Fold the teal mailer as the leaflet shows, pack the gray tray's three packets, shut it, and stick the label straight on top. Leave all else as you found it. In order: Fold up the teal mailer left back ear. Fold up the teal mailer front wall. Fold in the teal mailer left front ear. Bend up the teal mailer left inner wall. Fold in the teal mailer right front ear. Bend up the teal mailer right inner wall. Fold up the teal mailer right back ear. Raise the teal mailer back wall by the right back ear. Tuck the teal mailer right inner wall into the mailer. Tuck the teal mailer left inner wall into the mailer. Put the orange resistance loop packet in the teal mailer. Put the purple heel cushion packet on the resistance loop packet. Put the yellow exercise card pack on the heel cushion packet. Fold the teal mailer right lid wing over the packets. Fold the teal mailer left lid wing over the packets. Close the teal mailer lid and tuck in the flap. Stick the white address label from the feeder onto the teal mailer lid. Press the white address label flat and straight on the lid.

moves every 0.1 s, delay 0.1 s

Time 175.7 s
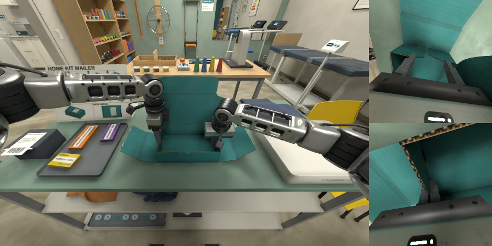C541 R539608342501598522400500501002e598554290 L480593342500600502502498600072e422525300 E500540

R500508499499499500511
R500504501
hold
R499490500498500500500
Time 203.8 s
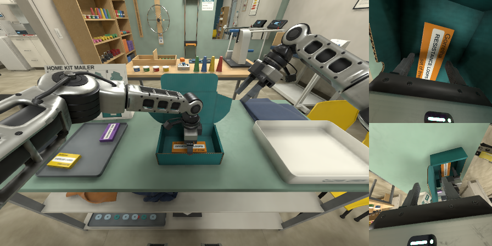C541 R560558357448586501499500400055e603532290 L511602336500600500500500600078e449525305 E500540

L493448499499498500500e489470495
L477460497499491500500e476475494
L461475496500484500500e462482492
L450490495500480500500e454488489
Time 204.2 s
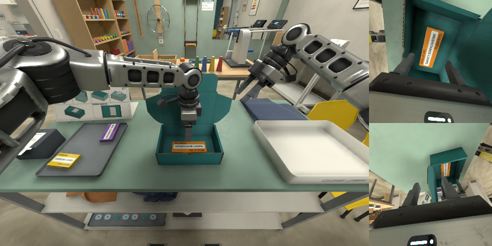C541 R560558357448586501499500400055e603532290 L504582336500600500491500600078e438514302 E500540

L446499495500478500500e452493486
L444502494499478500500e453497484
L444502494499478500500e455498481
L445503496500477500500e459499479
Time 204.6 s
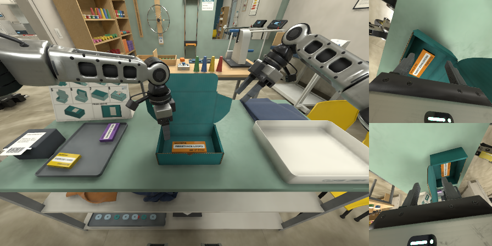C541 R560558357448586501499500400055e603532290 L480581333500600500459500591078e417512295 E500540

L445504499500477500500e462502478
L446506506499476501500e468506480
L447510512499475501500e476508484
L450513520500474500500e484510490
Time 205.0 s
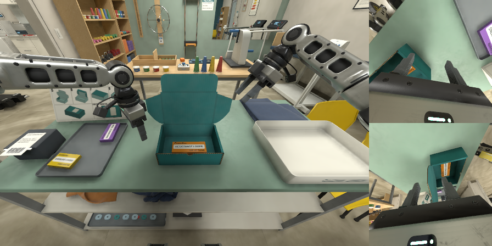C541 R561558357448586501499500400055e603533290 L457583335500600500429500571078e403514287 E500540

L453515525500474500500e491509495
L455516528500474501500
L455516530500474501500
L456516531500474500500
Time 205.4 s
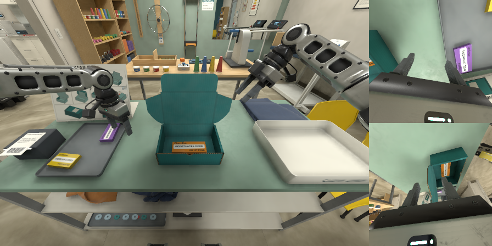C541 R560558357448586501499500400055e603532290 L436590346500600500407500538078e401519286 E500540

L456516530501474500500
L457516530501474501500
L461514528501477501500
L478508517501486500500
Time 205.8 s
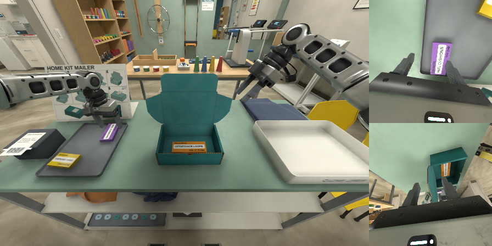C541 R561558357448586501499500400055e603532290 L417597359500600499400500499078e406526291 E500540

L494502506
hold
L501500500
L500503500e502498503
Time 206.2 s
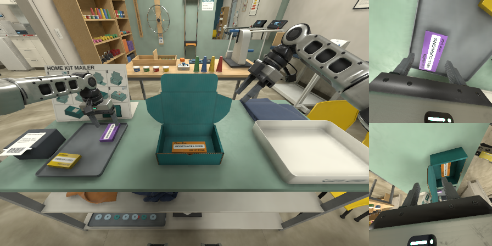C541 R561558357448586501499500400055e603532290 L413598362500600500400500491078e406527291 E500540

L500515501
L500525502
L500527501
L501520500
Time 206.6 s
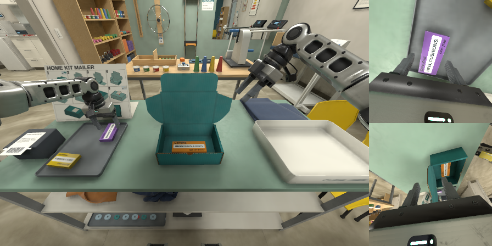C541 R561557357448586501499500400055e603532290 L413605362500600500400500491078e408531293 E500540

L500510500
hold
hold
L501499500500500500467
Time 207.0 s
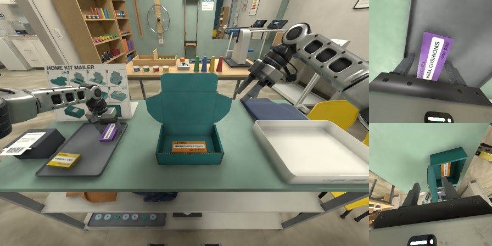C541 R560557357448586501499500400055e603532290 L413609362500600500400500492078e409533293 E500540

hold
L500500500
hold
L500496500
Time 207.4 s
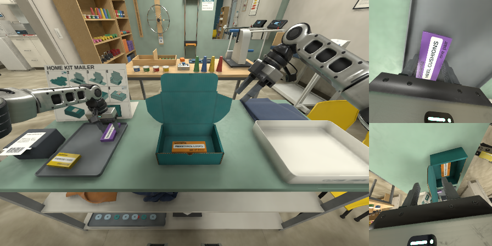C541 R560557357448586501499500400055e603532290 L413609362500600500400500491056e409533293 E500540

L502478499
L505461498
L513456494e493472494
L519463492
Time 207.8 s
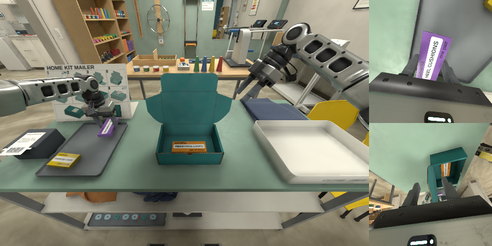C541 R560557357448586501499500400055e603532290 L416596361500600501400500491056e406525291 E500540

L513479494
hold
hold
hold
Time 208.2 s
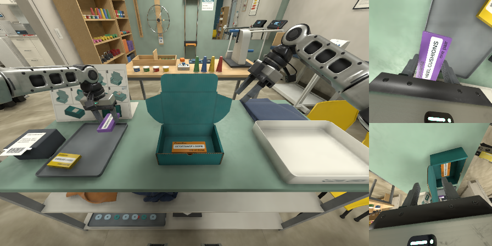C541 R561558357448586501499500400055e603533290 L419591359500600500400500491056e405521290 E500540

L518497487500509500500
L536494474500519500500
L542492469500522500500
L542492469499521500500e496487493
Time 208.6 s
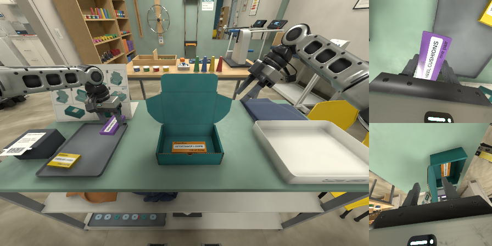C541 R561558357448586501499500400055e603533290 L431589350500600501401500513056e401518286 E500540

L542493468499521500500
L542493468499522500500
L543494471499522499500
L545494476500523499500
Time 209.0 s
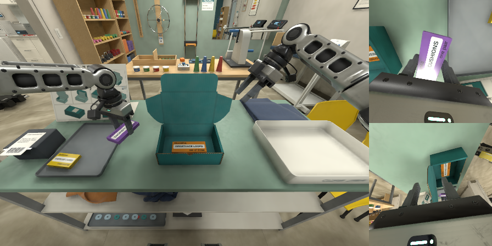C541 R561558357448586501499500400055e603532290 L450586337500600500411500545056e402514285 E500540

L548496483500525500500e520493514
L551498491500526500500e528494519
L552499498499527500500e536498523
L552500504499527500500e538502522
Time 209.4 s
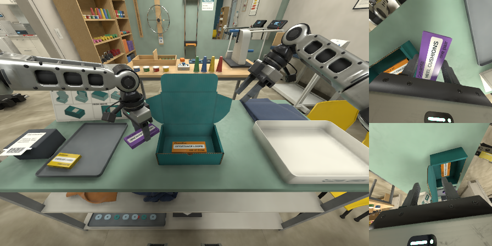C541 R560558357448586501499500400055e603532290 L471585332499600500435500576056e413512293 E500540

L552500506500527499500e540503520
L552501506500527499500e542505518
L552500507501527500500e543506515
L551502506501526500500e545508513
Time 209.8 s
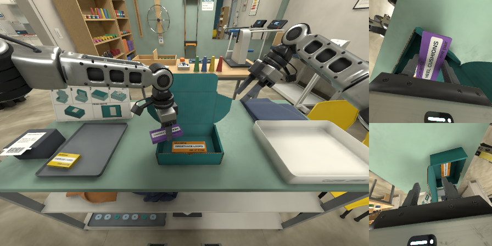C541 R561558357449586501499500400055e603532290 L494585334500600500471500596056e432514301 E500540

L546510505500524500500e541512509
L539521505500520499500e537517507
L524536504501512499500
L508545502
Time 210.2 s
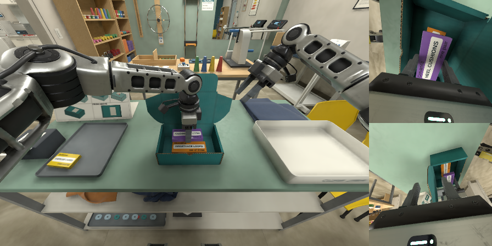C541 R560558357448586501499500400055e603532290 L511594336500600500500500600056e448522304 E500540

L500538500
L499523500500500500500
L499511500
hold
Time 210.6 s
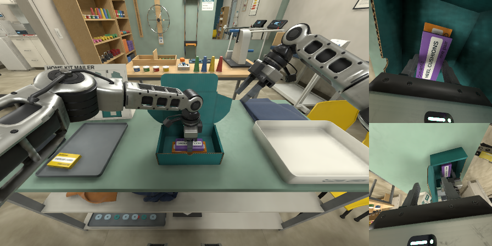C541 R560558357448586501499500400055e603532290 L511605336500600500500500600056e450529305 E500540

hold
L500500500500500500523
hold
hold
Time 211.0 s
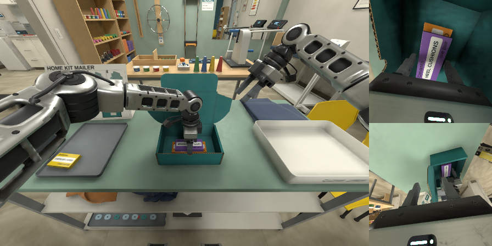C541 R560558357448586501499500400055e603532290 L511605336500600500500500600079e449529305 E500540

hold
L500496500
L500477500e498485499
L499457500e495475498
L496449500e492470496
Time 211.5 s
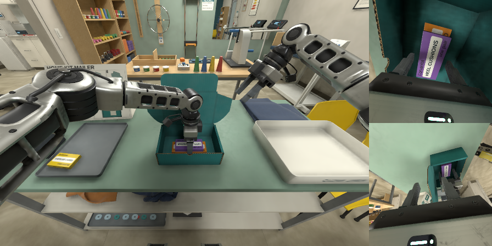C541 R561558357448586501499500400055e603532290 L511599336500600500500500600079e448523304 E500540

L491452499
L475466497
L458482496500501500500
L449494495500502500500
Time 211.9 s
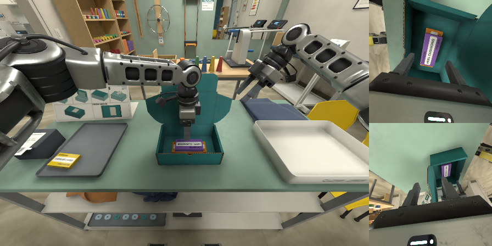C541 R560558357448586501499500400055e603532290 L503581335500600500501500600079e437514302 E500540

L448500495e454497487
L448503495499502501500e457497484
L448502495e458500482
L448502494500501500500e458502479
